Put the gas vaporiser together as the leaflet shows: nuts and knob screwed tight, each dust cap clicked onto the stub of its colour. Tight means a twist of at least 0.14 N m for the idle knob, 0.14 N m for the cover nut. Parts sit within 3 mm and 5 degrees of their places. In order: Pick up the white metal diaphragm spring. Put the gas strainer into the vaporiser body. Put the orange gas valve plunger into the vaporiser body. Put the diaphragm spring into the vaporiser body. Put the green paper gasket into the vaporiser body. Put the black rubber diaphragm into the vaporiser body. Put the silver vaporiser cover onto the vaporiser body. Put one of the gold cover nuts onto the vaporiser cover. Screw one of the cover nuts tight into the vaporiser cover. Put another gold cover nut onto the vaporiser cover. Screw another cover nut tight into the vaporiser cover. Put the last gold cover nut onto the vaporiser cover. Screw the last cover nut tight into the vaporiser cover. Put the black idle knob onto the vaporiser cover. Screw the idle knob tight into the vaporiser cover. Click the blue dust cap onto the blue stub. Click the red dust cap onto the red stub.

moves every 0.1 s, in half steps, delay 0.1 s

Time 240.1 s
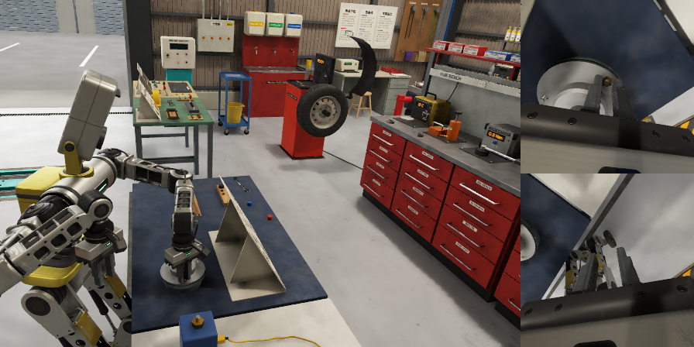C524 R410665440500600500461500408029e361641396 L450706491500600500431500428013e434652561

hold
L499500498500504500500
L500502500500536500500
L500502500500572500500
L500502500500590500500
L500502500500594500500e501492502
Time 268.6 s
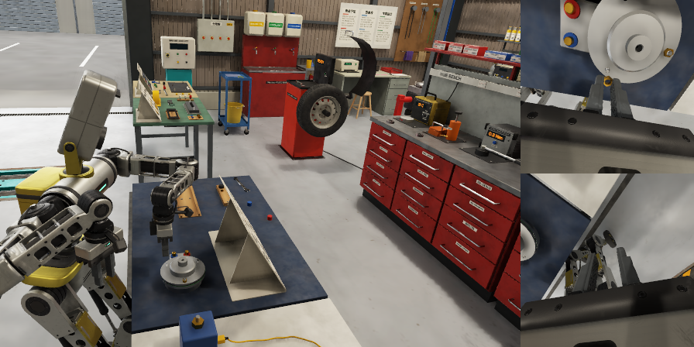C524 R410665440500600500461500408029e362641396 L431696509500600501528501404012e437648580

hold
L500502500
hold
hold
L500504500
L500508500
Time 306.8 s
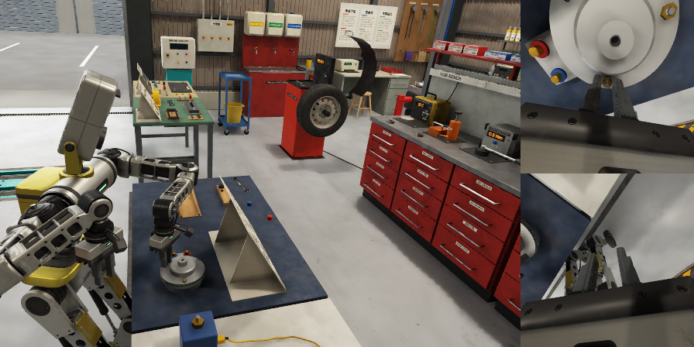C524 R410665440500600500461500408029e362641396 L431706509500600501474501403018e437653581

L500500500500408500500
L500500500500438500500
L500500500500474500500
hold
L500500500500500500491
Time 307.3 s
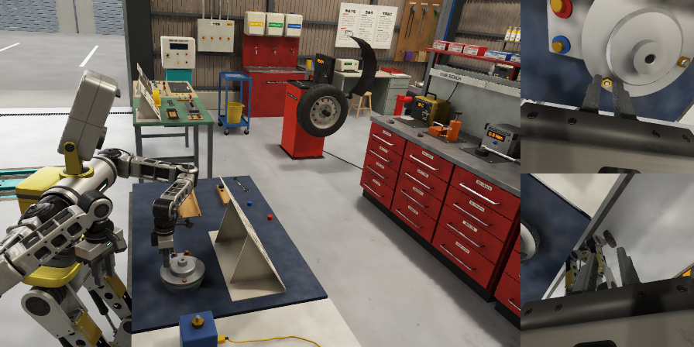C524 R410665440500600500461500408029e362641396 L431706509500600501528501404018e437655581

hold
hold
hold
L500500500500504500500
L500502500500532500500
L500502500500568500500e502488504
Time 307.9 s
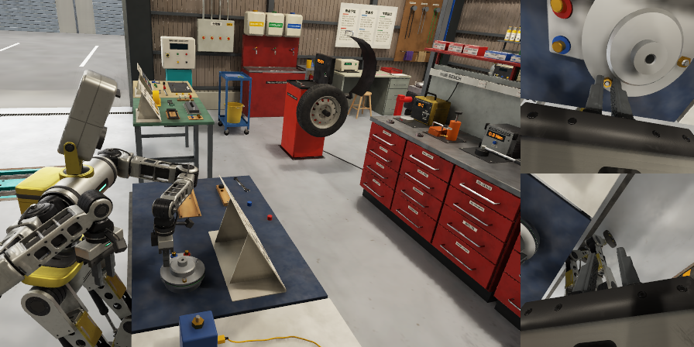C524 R410665440500600500461500408029e362641396 L431706509500600501527501404012e437655581

L500502500500588500500
L499502498500594500500
L499502498500594500500
L500502500500592500514
L500502500500562500506
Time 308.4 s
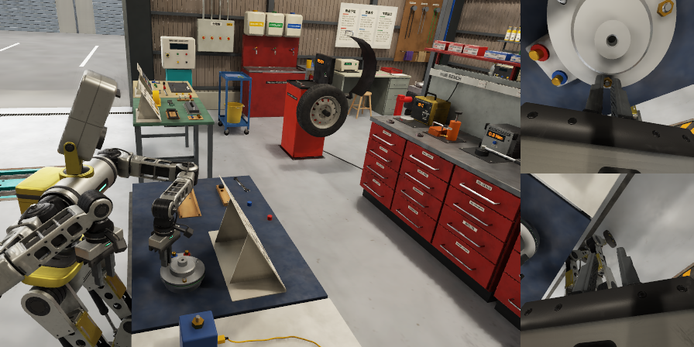C524 R410665440500600500461500408029e362641396 L431706509500600501453501412012e437653581

L500500500500526500500
hold
L500500500500498500500
L500500500500468500500
L500500500500430500500e500500500
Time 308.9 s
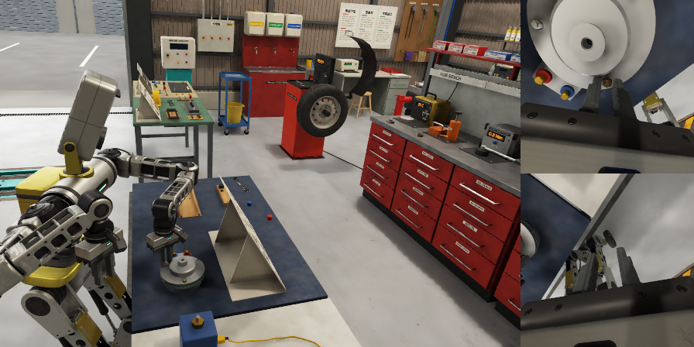C524 R410665440500600500461500408029e362641396 L431706509500600501431501428018e437653581

L500498500500410500500
L500500500500406500500
L498500501500406500500
L498500501500410500500
L500498500500438500500
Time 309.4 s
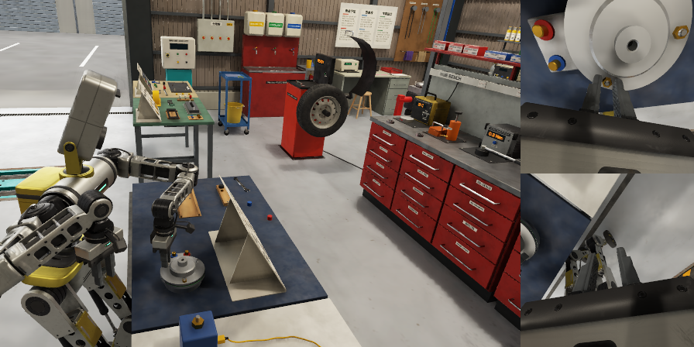C524 R410665440500600500461500408029e362641396 L431706509500600501500501400018e437654581

L500500500500474500500
hold
L500500500500500500491
hold
hold
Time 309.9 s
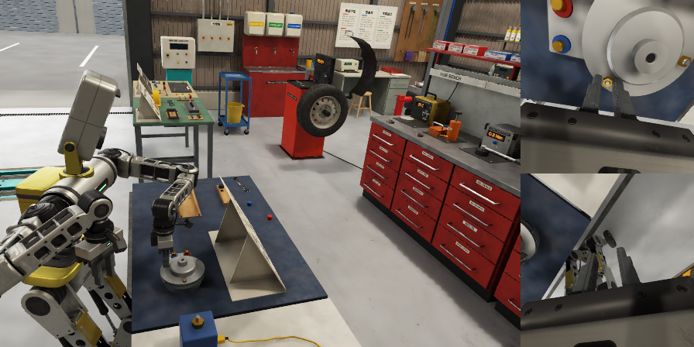C524 R410665440500600500461500408029e362641396 L431706509500600501528501404018e437655581

hold
L501500502500504500500
L501502502500532500500e502488504
L501502502500568500500
L500502500500588500500
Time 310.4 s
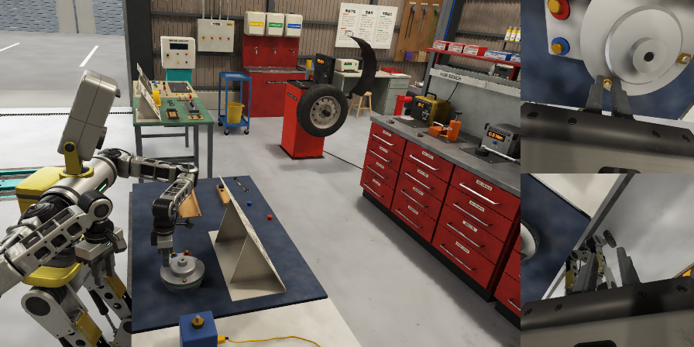C524 R409665440500600500461500408029e362641396 L431706509500600500519500402012e437654581

L500502500500594500500
L500502500500594500500
L500502500500590500500
L500502500500562500500
L500502500500526500500
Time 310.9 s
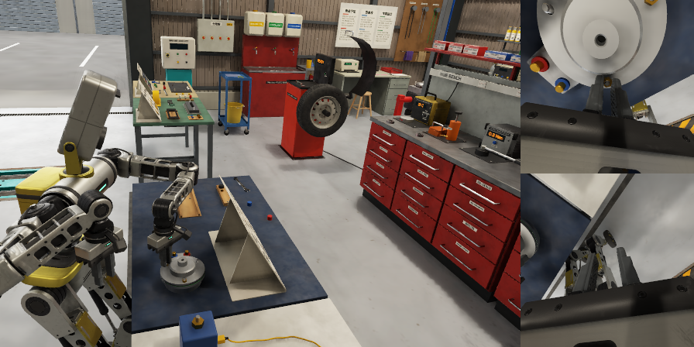C524 R410665440500600500461500408029e362641396 L431706509500600500439500421012e437653581

hold
hold
L500502500500500500514
L500502500500500500506
hold
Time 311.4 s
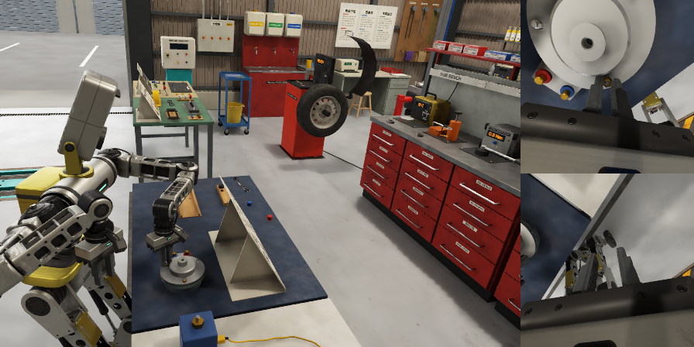C524 R410665440500600500461500408029e362641396 L431706509500600500430500428026e437653581

hold
L500500500500484500500
L500500500500448500500
L500498500500420500500e500500500
L500500500500408500500
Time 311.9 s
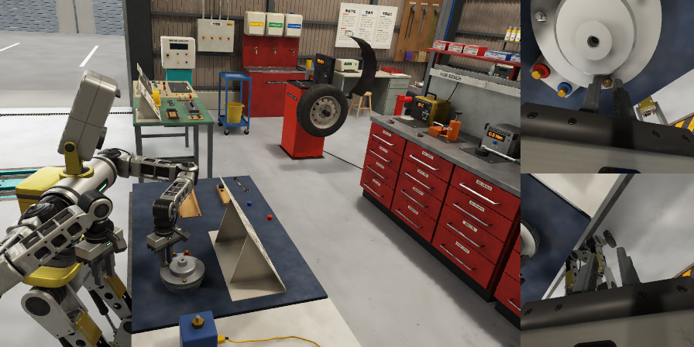C524 R410665440500600500461500408029e362641396 L431706509500600500443500418018e437653581

L500500500500406500500
L500500500500406500500
L501498502500422500500
L500500500500456500500
hold
